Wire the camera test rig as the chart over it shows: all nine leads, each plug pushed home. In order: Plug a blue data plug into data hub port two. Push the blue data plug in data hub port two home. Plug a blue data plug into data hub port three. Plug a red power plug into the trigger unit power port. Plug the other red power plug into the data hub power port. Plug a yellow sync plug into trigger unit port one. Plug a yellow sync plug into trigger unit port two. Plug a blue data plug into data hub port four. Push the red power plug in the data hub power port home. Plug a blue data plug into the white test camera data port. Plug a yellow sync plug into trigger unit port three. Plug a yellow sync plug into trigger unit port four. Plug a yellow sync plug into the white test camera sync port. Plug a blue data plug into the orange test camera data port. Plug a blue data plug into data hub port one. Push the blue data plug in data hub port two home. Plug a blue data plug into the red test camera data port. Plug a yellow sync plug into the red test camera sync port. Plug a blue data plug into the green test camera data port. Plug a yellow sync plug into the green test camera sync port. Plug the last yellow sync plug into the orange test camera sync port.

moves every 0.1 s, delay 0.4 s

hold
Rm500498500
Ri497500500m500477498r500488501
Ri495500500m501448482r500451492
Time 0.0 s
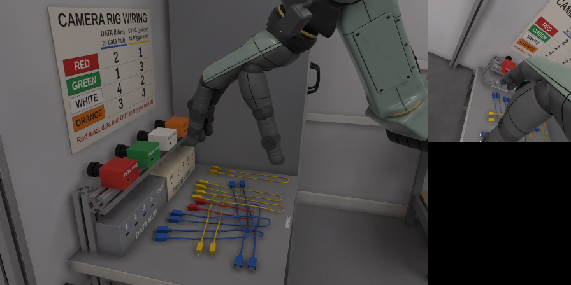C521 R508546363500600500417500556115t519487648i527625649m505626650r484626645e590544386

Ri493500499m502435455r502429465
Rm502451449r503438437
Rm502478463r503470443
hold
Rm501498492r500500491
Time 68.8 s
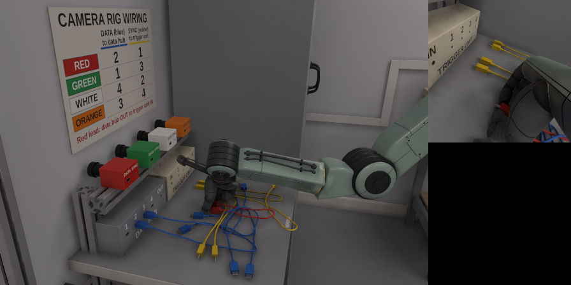C521 R498630458475596514538497593010t522536629i523577630m508552589r487548580e590589427

R506500495t500504500i501496500
R505501497t500505500i501495500
hold
Ri500495500
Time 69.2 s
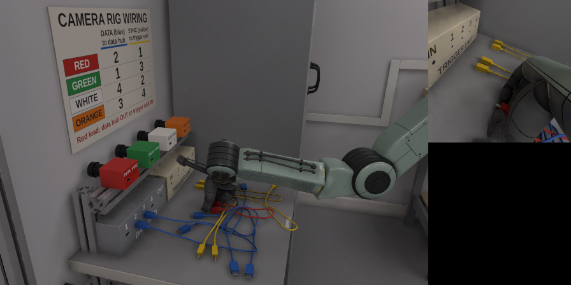C521 R498630458475596514538497593010t522536629i523577630m508552589r487548580e590589427

R500501501i500495500
R496500503t498502500
R492500505t499500499i500499499
R488500507t501504497i501497497m500500497r500500497
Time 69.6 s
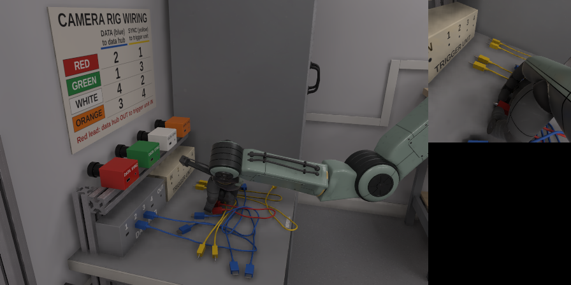C521 R499630457474596514538497593003t524540629i524572630m508552589r487548580e591590426

R486500508m500500496r500500496
R486499508t501503499i501498499
R485499508t500504499i500497499m500500496r500500497
R485500508m500500496r500500497
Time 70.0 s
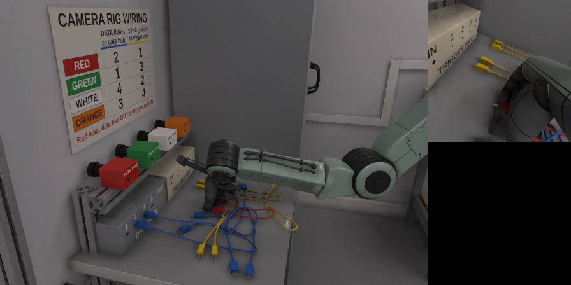C521 R497630458475596514538497593002t522540628i524569630m508552589r487548580e590589427

R487500508i500496499m500500496r500500497
R492499505m500500496r500500497
Rm500500496r500501497
R500499500
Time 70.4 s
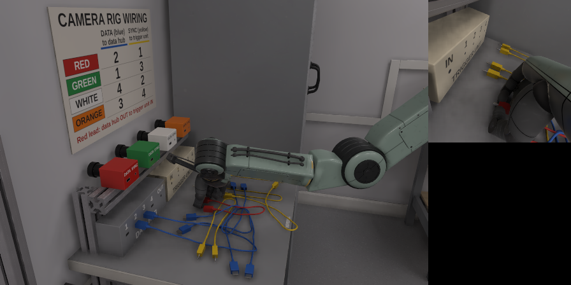C521 R490630462475596514538496593001t523541628i525569630m508552584r487549575e584583428

Rt501504499m500501497r500501497
hold
hold
Rm500501499r500501498
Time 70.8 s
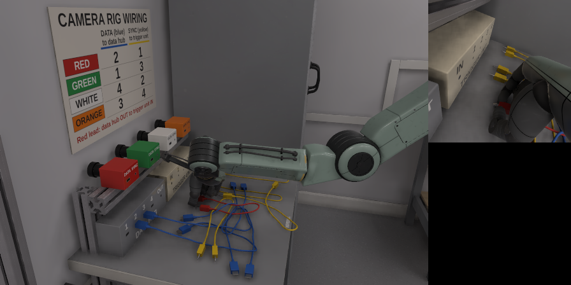C521 R488630464475596514538497593001t522541628i524569630m508552579r487549571e580579429

Rt501503499i501497499r500501499
R500501500t500501500i500499500
Rt500499500i500501500m500499501r500499501
hold
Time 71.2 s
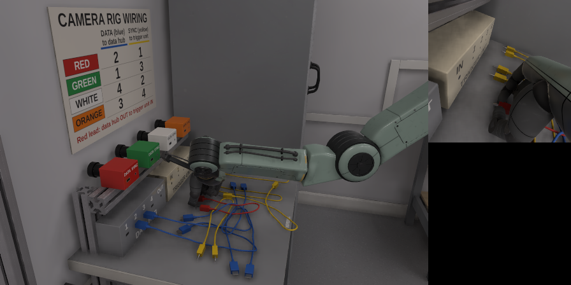C521 R488630464475596514538497593001t523541628i524569630m508553577r487550569e580579429

R501501500t500499500i500501500
R504501499501502502500t500499500i500501500
R507500497502503505500t500497500i499503500
R509500496502502504500t500495500i499504500
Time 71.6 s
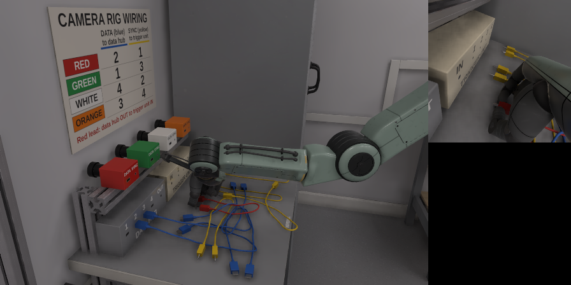C521 R488630464475596514538497593002t522540628i524570631m508554577r487550568e580579429

R509501496501502502500t500497500m500500501r500500501
R505501498t500498500
Rr500500501
hold
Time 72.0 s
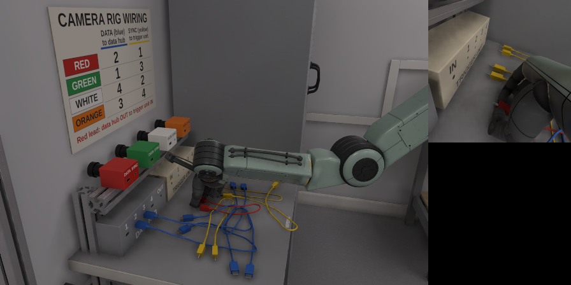C521 R490630463471594516540497592005t523538628i524572631m508553577r487550569e583582429

hold
R503500498500503500500
R505500496500506501500t499500500
R504500495501508501500
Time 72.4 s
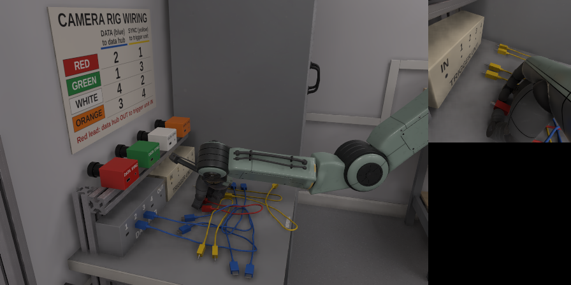C521 R491630462470594517542497591009t523536628i524574631m508553578r487550570e585584428

R504500496501508500500
R503500498
hold
hold
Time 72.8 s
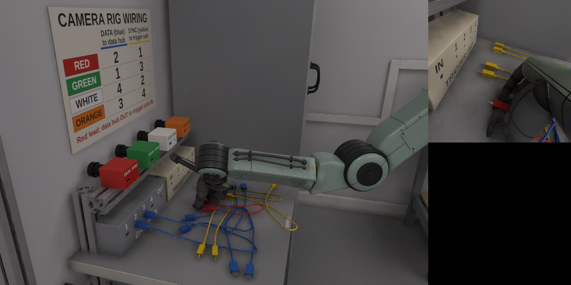C521 R493630461470594519547497588009t523536628i524574631m508553578r487550570e585584427

R502501499500501500500
R503501498500502500500
Rt499501500
hold
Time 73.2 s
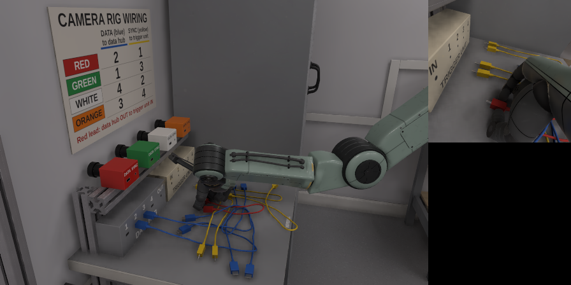C521 R494630461472594521552496585009t523536628i524574631m508553578r487550570e583582426

hold
hold
hold
Rt499503501i500496500m500499512r500499510
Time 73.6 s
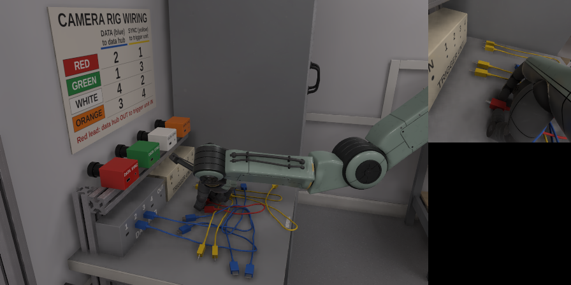C521 R494630460472594522554497584008t523536628i524574631m508553578r487550570e583582426

Rt500504501i501495500
Rt500504501i501495500
Rt500503500i501495500
Rt499503500i500498500
Rt499501499i500498499m500500499
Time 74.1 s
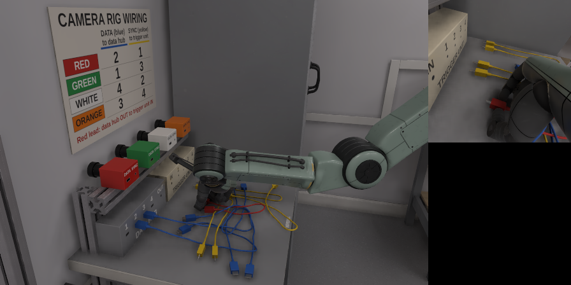C521 R494630460472594522554497584006t523537628i524573631m508552584r487548575e583582426

Rt500505497i501495496m500500497r500500497
Rt501508495i502491494m500499496r500500496
Rt501509496m500500496
Rt501509497i502490496m500500496r500500497
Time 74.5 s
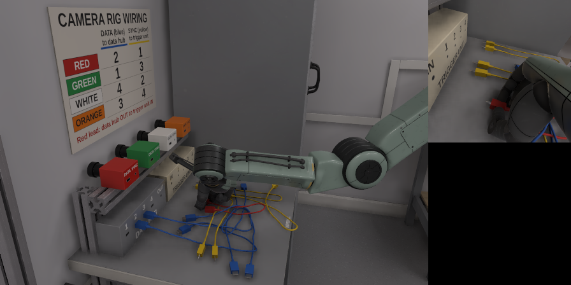C521 R494630460472594522554497584001t523540629i525569631m508552590r487549580e583582426

Rt500506498i501493497m500500496r500500497
Rt500503499i500496499m500500496r500500497
Rm500500496r500500497
Rm500500496r500501497
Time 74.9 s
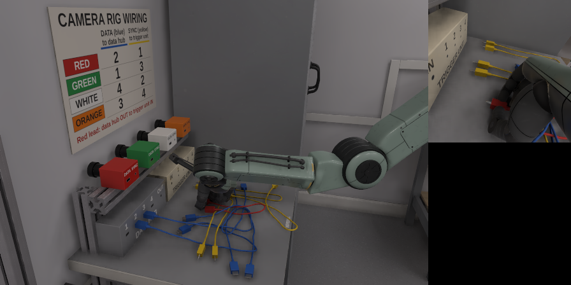C521 R494630460472594522554497584000t523541628i525568630m508552586r487549576e583582426

R500498499t500504499m500500496r500501497
R500493499
R499487501m500501498r500501497
R498482502499499501500
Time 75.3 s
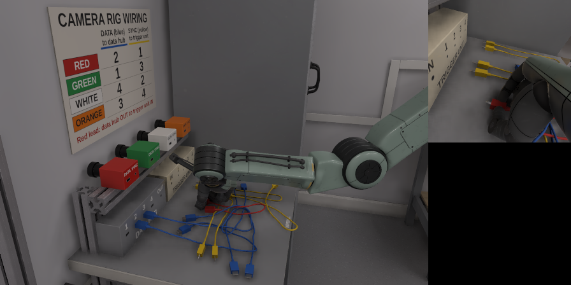C521 R494630460472594522554497584001t523540628i525568631m508552580r487549572e583582426

R494479503497497501500
R487477506495495502500m500501499r500501499
R481480509493493503500
R477488510492492504500
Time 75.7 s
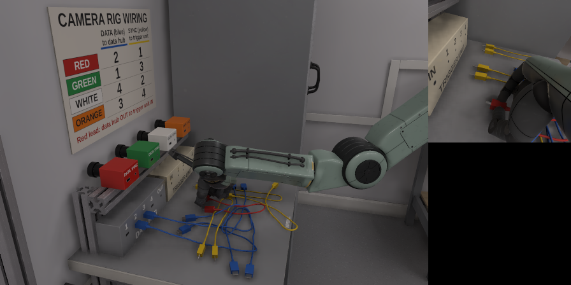C521 R494626460472594521553497585001t522540628i525568631m508552577r487550569e583582426

R477497510493492504500i501495497
R480504509494494504500t501506498
R484508507496496502500t501507497i501493496
R486509504t501508497
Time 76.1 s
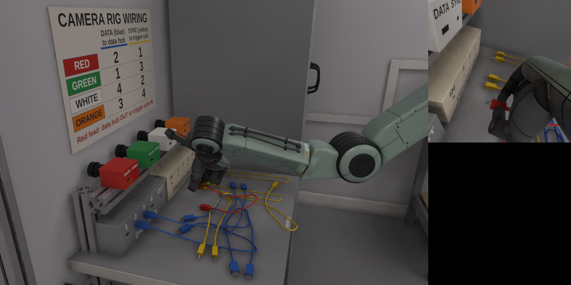C521 R487618463467594510546506589001t522540628i525568631m508554576r487551567e581580429

R491507502500500501500t501508496i502492495
R497503501t501509496i502491495
Rt501508497i502492496
Rt501504498i501495497
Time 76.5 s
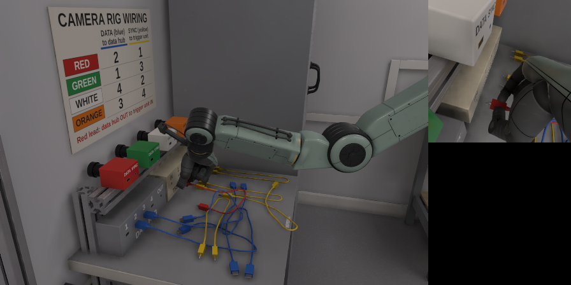C521 R479619466463593500538515591001t523541628i525568630m508554576r487551567e578575434

R500500500t500503499i500496498
Rt501503499
R499500500
R497499502
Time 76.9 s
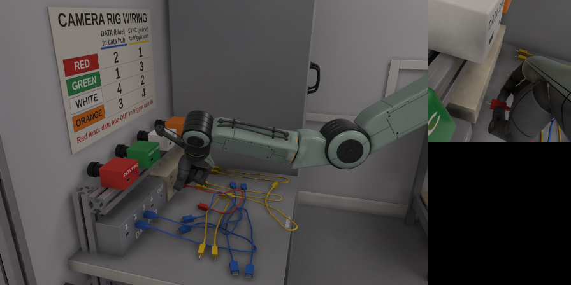C521 R477621466463593501538515591001t523541628i525568631m508554576r487551567e576573434

R496499503
R495500502
R494500501
R495499501
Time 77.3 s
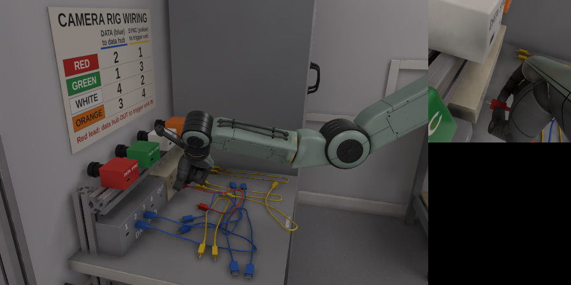C521 R477621466462593501538515591001t523540628i525568630m508554576r487551567e576573434

R496499501t501505499
Rt501506498i501495497
Ri501493497
Rt502507497i502492496
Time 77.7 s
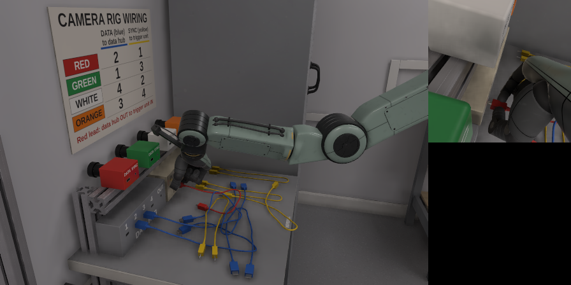C521 R474621467463593501538515591001t523540628i525568630m508554576r487551567e574570434

Rt502508497i502491496
Rt503515493i503485491m500500501r500500501
Rt504522488i504478486
R497500500t504523487i504478484
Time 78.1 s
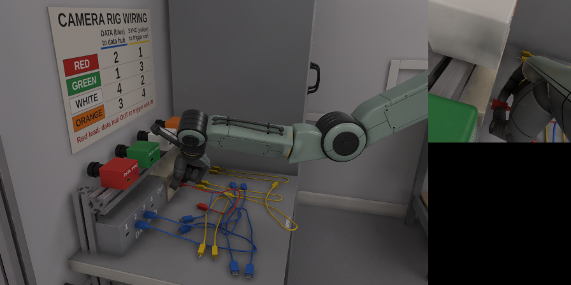C521 R474620467462593501538515591001t522541628i524568631m508554576r487551567e573569435

R496500500t505524487i504477484
R494500501m500500499r500500499
R492500501i505476484
R491499500
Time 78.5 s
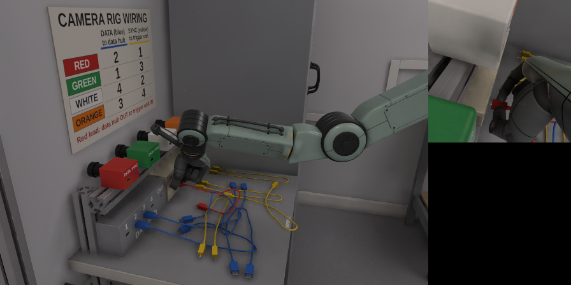C521 R474620467462593501538515591000t522541628i526568631m508554577r487551568e573569435

R490499500
R489498500
R490498500
R490498500500499501500t506523487
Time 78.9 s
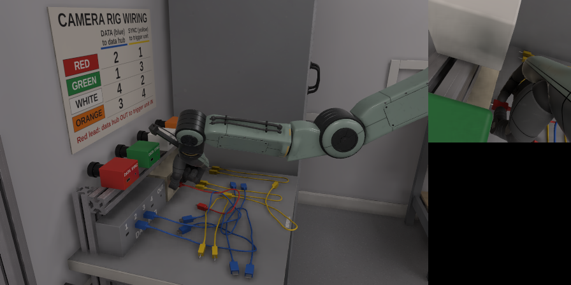C521 R473621467463593501538515591000t520542628i524568631m508554576r487551567e572567435

hold
hold
hold
hold
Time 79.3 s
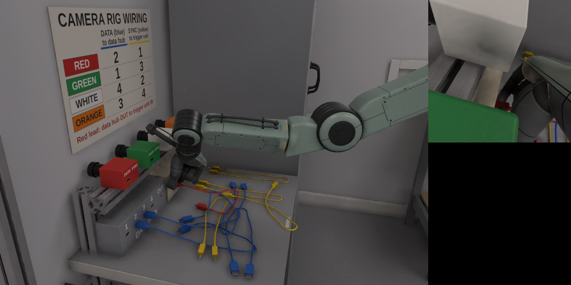C521 R471620468463593501539515591000t519542628i524569632m508554576r487551567e570563435

hold
R497500499t504512494i503486492
R501501500t501500500i500499500
R502501500t500499500i500501500
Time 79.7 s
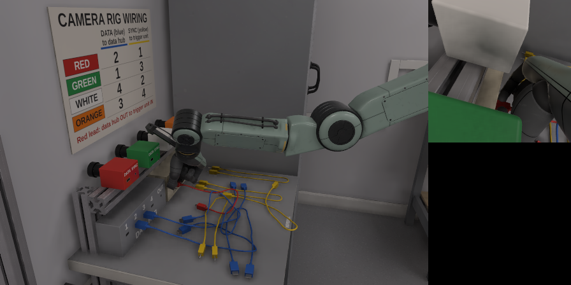C521 R471620468463593501539515591000t518543628i524569632m508554576r487551567e570563435

R503501500t499499500
Rt499499500i499501500
R502500500t499499500i499501500
R502496500t500495500i499506499m500500501r500500501
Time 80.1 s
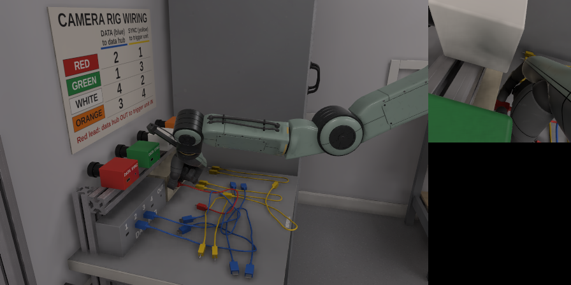C521 R471620468462592501538515591000t519542628i525569632m508554576r487551567e571565435

R504492500t502493501i499507499m500499506r500498506
R508488500t503495501i499505499m500500507
R513486498t503499500i500501499m500500507r500499506
R518485492502503501500t502502500m499500507r500499507
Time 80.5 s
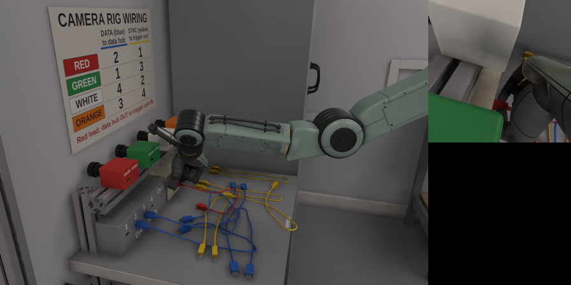C521 R472620468462593501538515591003t518540628i524571632m508554576r487551567e572567435

R522485486504506502500m499499506r500499506
R521486479506509504500t501502500m500499505
R519489474508512505500m500500502r500500502
R518495472509513506500m500500501
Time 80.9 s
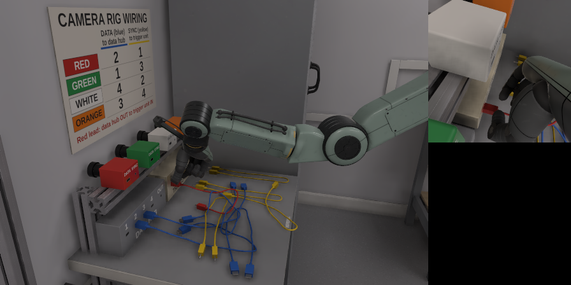C521 R477615467462592501538515591011t521535629i523576631m508553583r487549574e575571435

R516501473509513505500
R513507478506511501500m500500501
R509512485503508496500
R505516492500504490500
